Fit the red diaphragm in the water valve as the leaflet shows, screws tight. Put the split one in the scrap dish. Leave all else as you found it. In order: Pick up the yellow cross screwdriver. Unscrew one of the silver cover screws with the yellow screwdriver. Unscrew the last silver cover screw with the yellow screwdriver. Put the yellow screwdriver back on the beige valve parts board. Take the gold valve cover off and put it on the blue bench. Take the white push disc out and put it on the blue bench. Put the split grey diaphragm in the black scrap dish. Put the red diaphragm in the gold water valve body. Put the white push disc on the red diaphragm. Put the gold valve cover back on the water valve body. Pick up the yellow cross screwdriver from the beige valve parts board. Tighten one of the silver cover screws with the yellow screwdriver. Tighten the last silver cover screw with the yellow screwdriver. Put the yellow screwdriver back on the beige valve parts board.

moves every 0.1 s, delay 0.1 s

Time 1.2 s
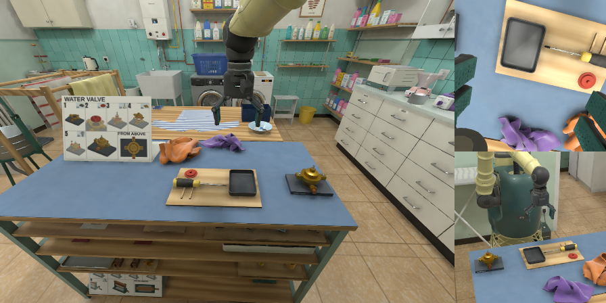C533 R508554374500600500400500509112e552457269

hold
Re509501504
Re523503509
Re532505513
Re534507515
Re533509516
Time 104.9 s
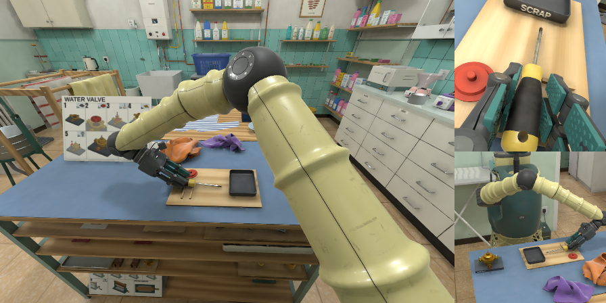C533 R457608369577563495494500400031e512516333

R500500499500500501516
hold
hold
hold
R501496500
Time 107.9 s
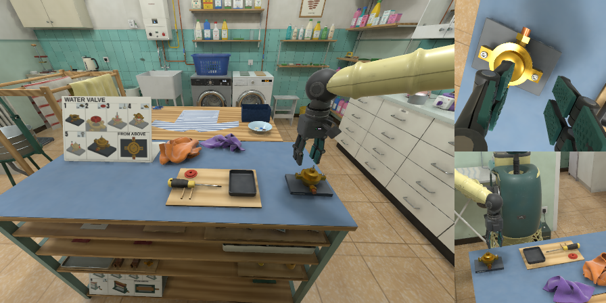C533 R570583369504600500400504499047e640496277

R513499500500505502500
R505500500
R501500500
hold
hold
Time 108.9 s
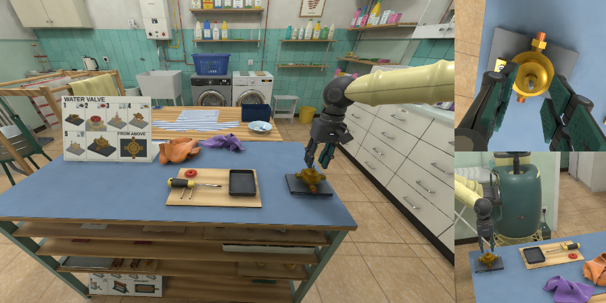C533 R578589369499600500400499508038e646500274

R499512499
hold
hold
R499499500
hold
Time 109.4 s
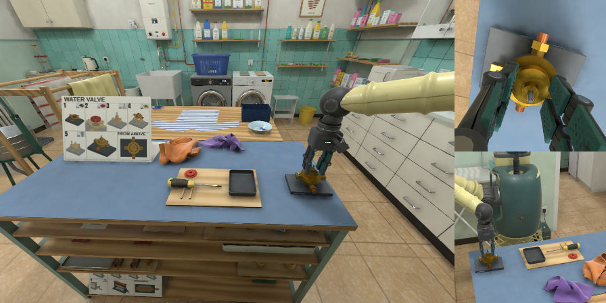C533 R578594369500600500400500508038e646502276

hold
hold
R500500500500500500462
hold
hold
hold
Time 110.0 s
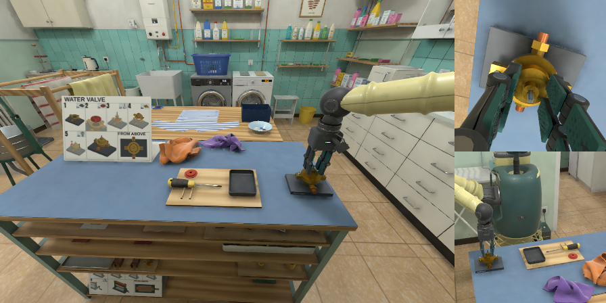C533 R578594369500600500400500508022e646502276

hold
hold
R499498500
R499495500
R500493500
R500493499
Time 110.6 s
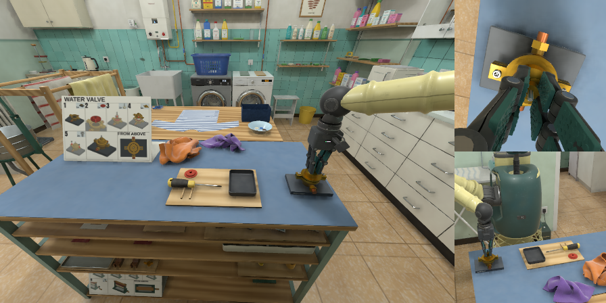C533 R578593369500600500400500508013e646502276

R500495500
R500497500
R499498500
hold
hold
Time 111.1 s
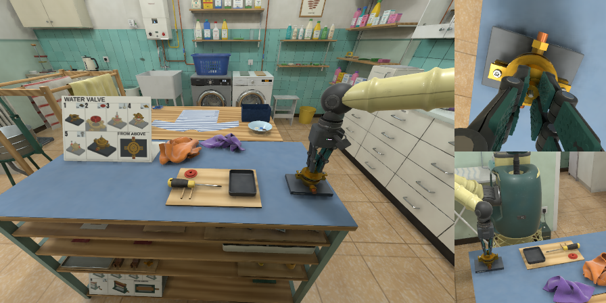C533 R578592369500600500400500508013e646501275

R500496500
R499492500
R499487500
R499483500
R500478501e500497495
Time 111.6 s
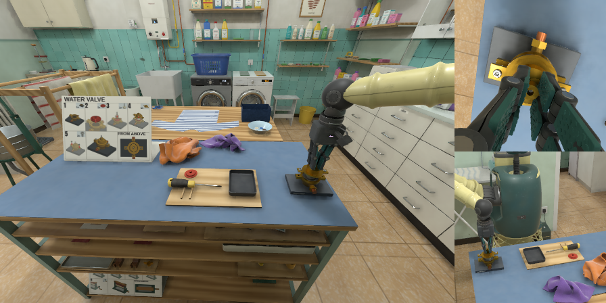C533 R578588369500600500400500508013e646500274

R498475499
R489477490
R479481480
R468489470e493488491
R460497463e492488493
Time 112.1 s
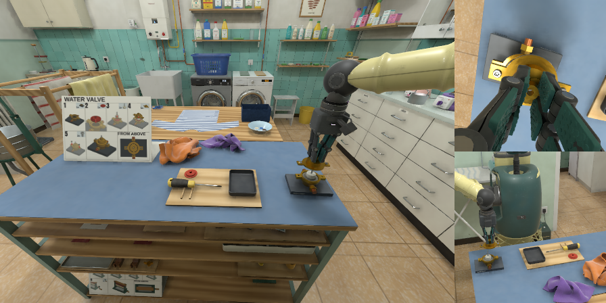C533 R572577363500600501400500508013e644496270

R458502460e489487494
R460506461e488487495
R470519471499500501500e491493503
R483535483e494500512
R493544494e498506517
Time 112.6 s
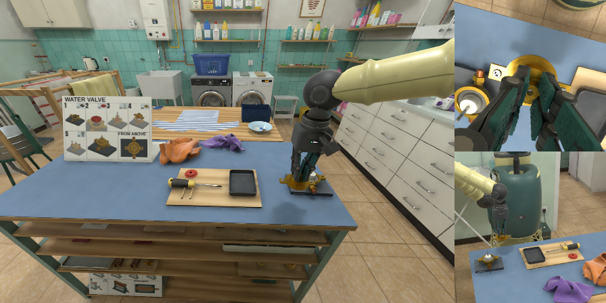C533 R553583346501600501400501508013e638489268

R498544498e498508519
R499539499e498508518
R499533499e498507516
R500524499
R500516499
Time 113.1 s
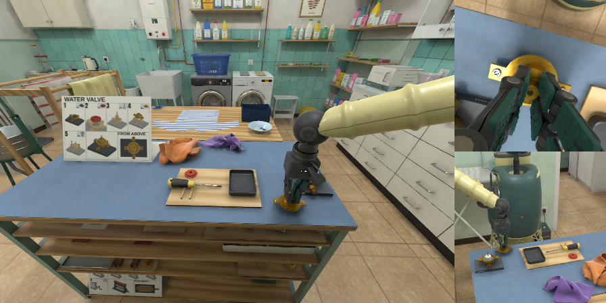C533 R552604344500600500400500508013e637492277

R500507500
hold
hold
hold
R500500500500500500534
hold
